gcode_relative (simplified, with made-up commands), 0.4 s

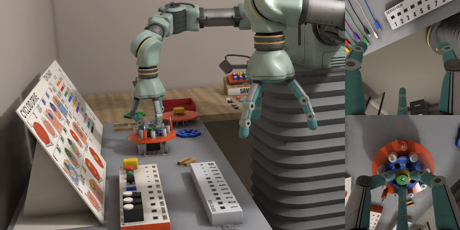R 533 -62 78, 0 0 -100, -97 24 0, 34, tips 0 -25 147, 21 12 146, -22 12 147. L 378 509 209, 0 0 -100, 0 -100 0, 142, tips 0 82 147, 71 -41 147, -71 -41 147. Base. Camera 780 1525 494, -19 -95 -23, -98 21 -6

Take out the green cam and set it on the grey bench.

T1 G91 G1 X0.6 Y-1.2 Z-0.4 A0.0 B0.0 C0.0 S34.9
